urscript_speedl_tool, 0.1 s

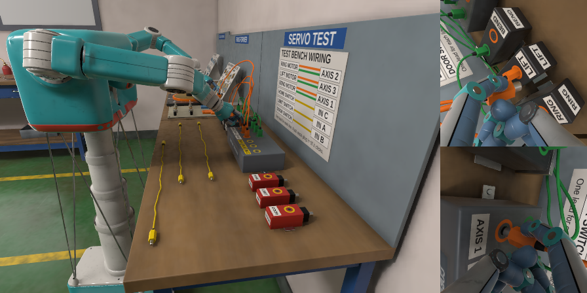R 80 337 1061, 68 66 32, 72 -52 -47, 0, tips 0 26 78, 19 0 126, 0 20 126, 16 0 91. L -25 274 1304, 58 71 -40, -81 53 -24, 0, tips 0 -26 79, 17 0 126, 0 -19 126, 15 0 92. Base. Camera 1256, 0 39 92, 100 0 0

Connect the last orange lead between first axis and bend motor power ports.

speedl(in_tool([-0.001, -0.004, 0.002, 0.00, 0.00, 0.00]), a=5) # right
rq_move(255) # right
set_thumb([0.000, 0.000, 0.000]) # right
set_index([0.000, 0.000, 0.000]) # right
set_middle([0.000, 0.000, 0.000]) # right
set_ring([0.000, 0.000, 0.000]) # right
speedl(in_tool([0.000, 0.000, 0.000, 0.00, 0.00, 0.00]), a=5) # left
rq_move(255) # left
set_thumb([0.000, 0.000, 0.000]) # left
set_index([0.000, 0.000, 0.000]) # left
set_middle([0.000, 0.000, 0.000]) # left
set_ring([0.000, 0.000, 0.000]) # left
set_base([0.000, 0.000, 0.00])
